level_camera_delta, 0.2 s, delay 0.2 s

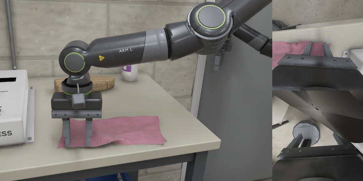R 417 352 1281, 0 100 0, 45 0 90, 110. L -120 369 581, -1 100 0, -99 -1 -14, 37. Camera 1207, 2 37 93, 100 -6 0

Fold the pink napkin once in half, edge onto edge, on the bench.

R501500500 L508476501500500500500
